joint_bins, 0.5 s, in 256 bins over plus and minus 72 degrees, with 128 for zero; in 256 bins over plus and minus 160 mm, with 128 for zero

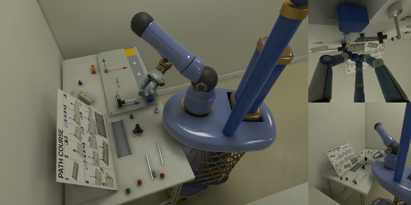R joints 19 54 -46 137 81 98 124, 343 -95 101, 58 67 -45, -37 72 59, 10, tips 0 -28 146, 6 2 147, -5 1 147. Torso joints 563. Base. Camera 238 611 868, 4 -64 -77, -100 -5 -1

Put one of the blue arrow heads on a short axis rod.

128 129 129 128 129 128 128 18 128 125 128 131 130 130 125 130 130 128 128 128 128
